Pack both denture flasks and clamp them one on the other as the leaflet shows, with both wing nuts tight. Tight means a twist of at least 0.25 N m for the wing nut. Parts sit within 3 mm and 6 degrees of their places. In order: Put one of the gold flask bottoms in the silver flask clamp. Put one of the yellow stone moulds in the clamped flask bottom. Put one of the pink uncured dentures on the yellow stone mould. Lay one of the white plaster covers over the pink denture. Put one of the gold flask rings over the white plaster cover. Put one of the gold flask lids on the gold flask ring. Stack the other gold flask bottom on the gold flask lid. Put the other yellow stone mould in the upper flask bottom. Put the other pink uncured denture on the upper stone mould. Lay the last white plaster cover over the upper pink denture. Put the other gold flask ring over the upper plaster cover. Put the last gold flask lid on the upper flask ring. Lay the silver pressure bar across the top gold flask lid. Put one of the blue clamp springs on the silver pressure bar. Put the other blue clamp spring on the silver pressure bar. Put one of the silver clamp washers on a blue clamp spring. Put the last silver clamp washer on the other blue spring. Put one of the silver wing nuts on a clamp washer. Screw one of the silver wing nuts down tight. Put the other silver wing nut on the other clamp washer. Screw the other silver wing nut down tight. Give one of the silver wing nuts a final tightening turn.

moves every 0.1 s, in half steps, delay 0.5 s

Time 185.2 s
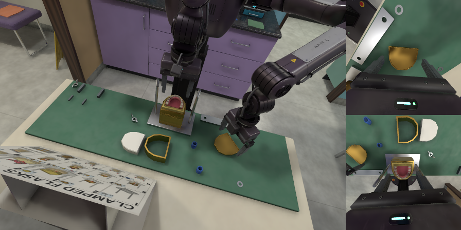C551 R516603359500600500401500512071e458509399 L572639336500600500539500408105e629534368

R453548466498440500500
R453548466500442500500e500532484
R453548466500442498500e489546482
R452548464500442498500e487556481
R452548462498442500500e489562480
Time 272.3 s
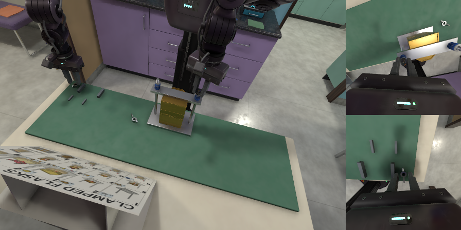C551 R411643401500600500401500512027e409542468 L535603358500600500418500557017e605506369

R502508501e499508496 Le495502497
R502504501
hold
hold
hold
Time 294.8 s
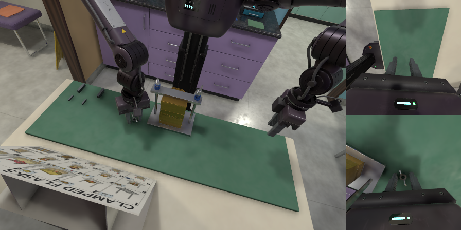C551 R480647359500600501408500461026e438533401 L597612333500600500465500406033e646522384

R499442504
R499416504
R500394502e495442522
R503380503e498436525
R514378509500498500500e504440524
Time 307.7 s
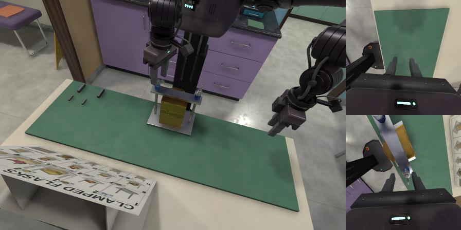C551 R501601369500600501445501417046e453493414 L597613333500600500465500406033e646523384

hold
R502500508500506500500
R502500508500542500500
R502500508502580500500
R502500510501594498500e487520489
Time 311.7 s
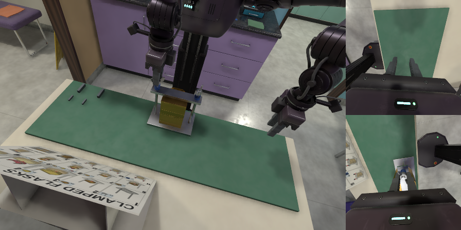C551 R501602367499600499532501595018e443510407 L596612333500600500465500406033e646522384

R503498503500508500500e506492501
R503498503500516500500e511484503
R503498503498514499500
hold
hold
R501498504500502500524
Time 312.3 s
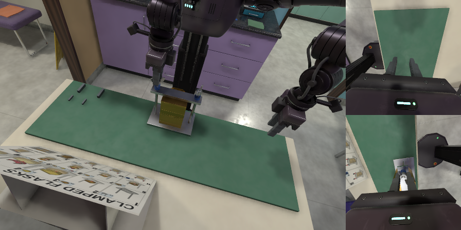C551 R501602367498600499529501596017e443509407 L597612333500600500465500406033e646522384

hold
hold
hold
hold
hold
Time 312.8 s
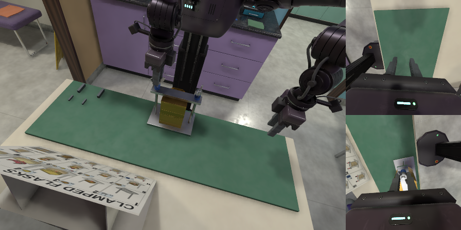C551 R501602367498600499535501594017e444507408 L597612333500600500465500406033e646523384

hold
hold
R499498502 L497498503
R499486502 L487494507500494500500
R495474503 L477488514500484500500
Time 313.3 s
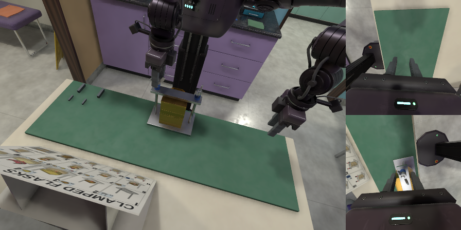C551 R501601368498600499536501593041e444507408 L597612333500600500465500406033e646523384

R468472504 L456480523500470500500
R435474505e462490538 L433474529500456500500
R402488505500500498500e446500550 L416468535500448498500
R382504506e439512556 L406466537500442500500e454472470
R378512507e444518557 L405466540500440500500e446462474
R380510505500500500500e452520555 L409464541500440500500e440460475
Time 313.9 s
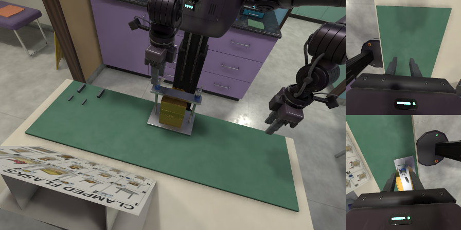C551 R500598367498600499536501593041e443506409 L593611335500600500473500404033e645522384

R382508504e457520552 L413466540500438500500e436456481
R386508503500500500500e466520545 L412466538500438502500e432458482
R398516504e473520533 L412466538500438502500e429458486
R417522504500502500500e480520521 L412466538500440502500e427466487
R451526504e491516506 L421468538500444500500e433480487
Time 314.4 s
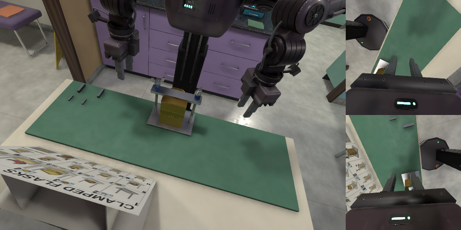C551 R471597368500600499536501593041e428507424 L569602345501600500525500403033e635515377

R484524502 L432476533500452502500e441492487
R500512500 L458494523500468502500
L482510511500482502500
L495514503
L500512502
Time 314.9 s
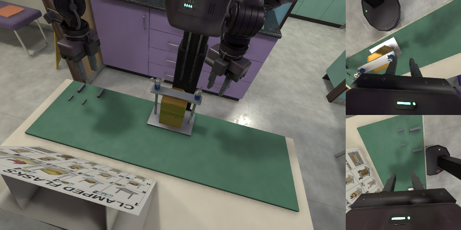C551 R443602369501600500537500593041e419513437 L544593355500600500574500433033e616503373

L500508502
L500502502500500500500
L502500501
hold
hold
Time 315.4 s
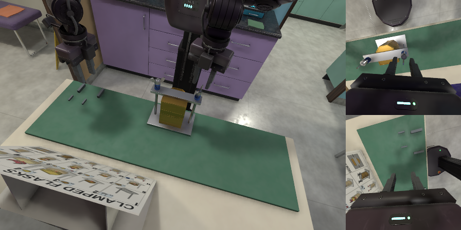C551 R442605369500600500537500593041e418514437 L535593359500600500587500451033e607503371

hold
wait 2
R505498503 L507498502
R507498502
L504500501
hold
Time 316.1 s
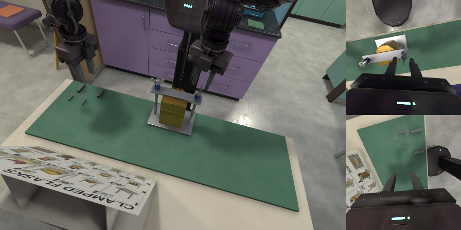C551 R442605369501600499537500593041e418515437 L535594359500600500587500451033e606504370

hold
L502504500
L501512498
L502522500
L502528501
L505526503
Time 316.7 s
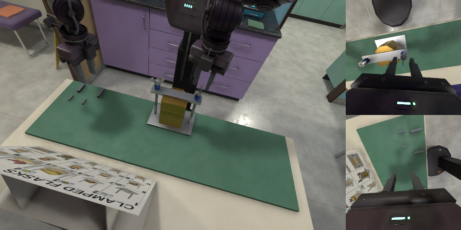C551 R443605369500600499537500593041e418514437 L536594359500600500587500451033e607504370

L505518503
R502498501
L502500501
L500498502500500500473
hold
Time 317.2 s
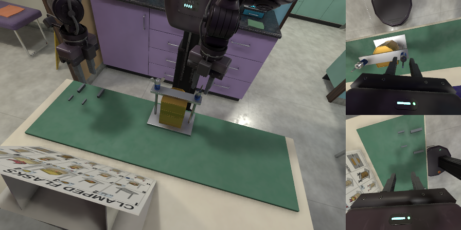C551 R443605369501600499537500593041e418514437 L536599358500600500587500451033e606506369

hold
hold
hold
hold
hold
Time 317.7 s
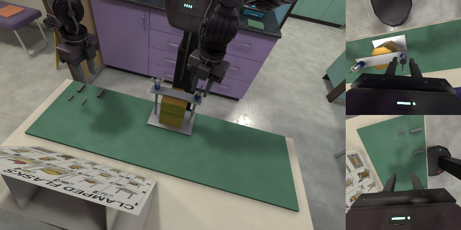C551 R443605369501600499537500593041e418514437 L536601359500600500587500451033e606508368

hold
L502500501500504500500
L502500501500528500500
L504500501500550500500e495488505
L504500501500554500500
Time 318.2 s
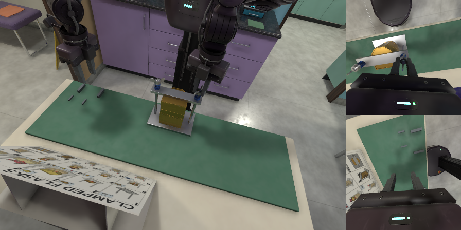C551 R443605369501600499537500593041e418514437 L536601359500600501587500451018e606508368

L504500501500550500500
L504500501500544500500
L504500501500542500500
L504500501500542500500e495490505
L504500501500542502500
L504500501500540500500
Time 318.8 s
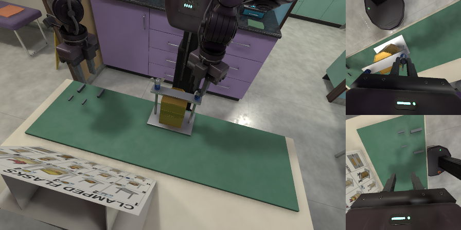C551 R443605369501600499537500593041e418514437 L536601359500600500569500427018e605506369

L504500501500540500500
L504500501500542500500
L504500499500542500500e493488506
L504500499500542500500
L504500499500542500500
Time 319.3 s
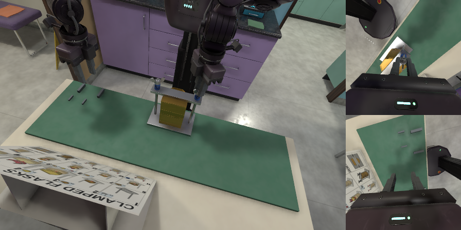C551 R443605369501600499537500593041e418515436 L536601359500600500533500406018e605504370

L504500499500542500500
L504500499498542500500
L504500499498542500500
L502500500500540500500e491490504
L502500500500540500500
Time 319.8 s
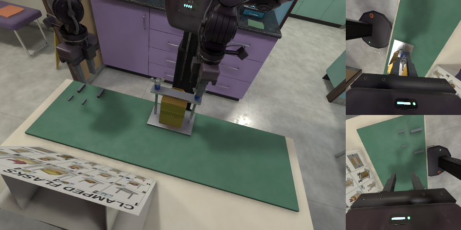C551 R443605369501600499537500593041e418515436 L536601359500600501494501400018e604501372

L502500500498542500500
L502500500498542500500
L502500500500542500500
L502500501500542500500e491490506
L502498501500540502500
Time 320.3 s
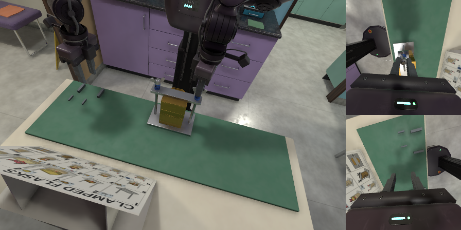C551 R443605369500600499537500593041e418514436 L536602359500600501455501410017e603499373

L502498501500530502500
L502498501500520500500
L502498501498516500500
L502498501498514500500
L502500501500514500500
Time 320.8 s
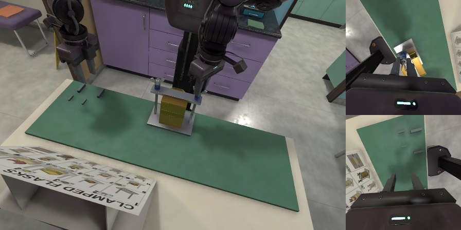C551 R443605369501600499537500593041e418515436 L536602358501600500424501435016e601497375

L502500501500514500500
L502500501500516500500
L502500501500516500500
L502500501500514500500
L502500501500514500500
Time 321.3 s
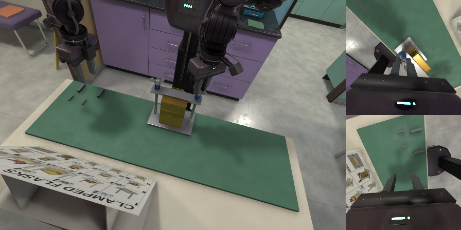C551 R443605369501600499537500593041e418515436 L536602358500600500413500451017e601496375

L502500501500516500500
L502500501500516500500e493494504
L502500501500516500500
L502500501500514500500
L502500501500514500500
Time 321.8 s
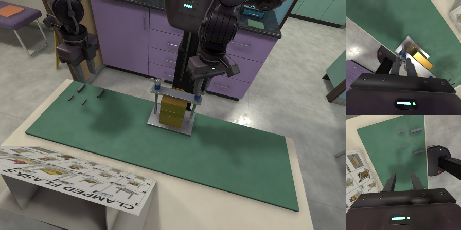C551 R443605369501600499537500593041e418515436 L536602358500600500407500463017e601495376

L502500501500516500500
L502500501500516500500
L502498501500516500500
L502498501500516500500
L502498501500514500500
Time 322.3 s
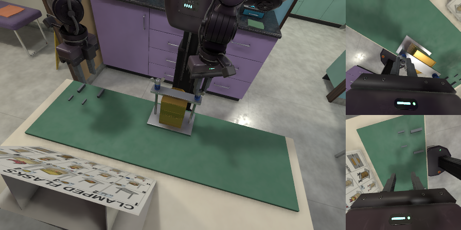C551 R443605369501600499537500593041e418515436 L536602358500600500403500476017e600494377

L502498501500514500500
L502498501498516500500e501504496
L502498501498516500500
L504498501500516500500e502510493
L504498501500516500500
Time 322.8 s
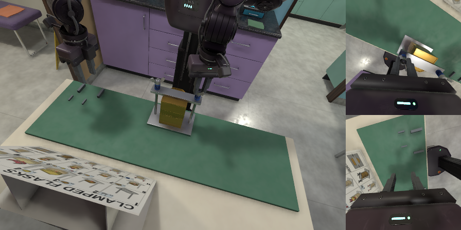C551 R443605369501600499537500593041e418515436 L536602358500600500401501489017e600493377

L504498501500514500500
L504498501500514500500
L502498501500516500500
L504498501500516500500
L504498501500516500500
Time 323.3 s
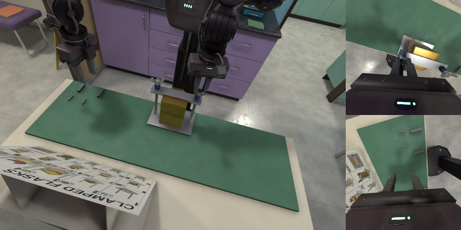C551 R443605369501600499537500593041e418515437 L536602358500600500400500503017e600494376

L504498501500516500500
L504498501500516500500
L502498501500498500500
hold
hold
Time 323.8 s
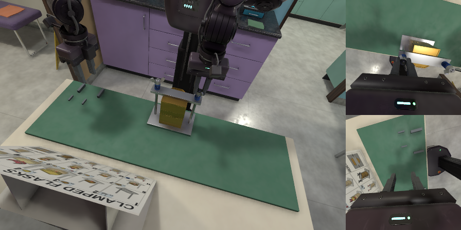C551 R443605369501600499537500593041e418515437 L536602358500600500401500516017e600494377

hold
hold
L505498503500508500500
L505498503500514500500
L505498503500512500500
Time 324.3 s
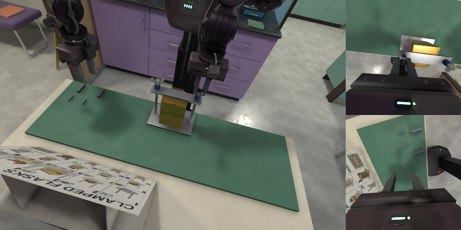C551 R443605369500600499537500593041e418515436 L536602358500600500402500520017e600494377

hold
hold
L504500501500504500524
hold
hold
hold
